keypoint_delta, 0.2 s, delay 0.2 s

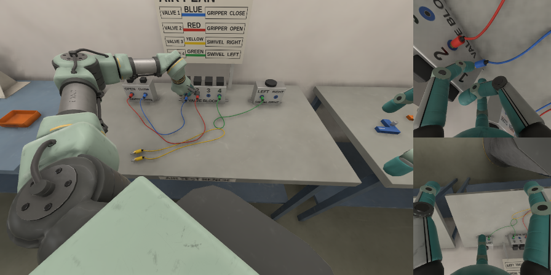R 299 156 122, 0 100 0, -80 0 60, 142, tips 0 -82 147, 71 41 147, -71 41 147. L -114 457 673, 3 89 46, -6 46 -88, 34, tips 0 -28 102, 20 -12 147, -20 -11 146. Base. Head 36 49. Camera 541, 0 76 65, 100 0 0

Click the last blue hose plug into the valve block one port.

R500500500499500500499500500i500500500m500500500 L500503503500502497500498505t500500500i500500500m499500501 B500500500
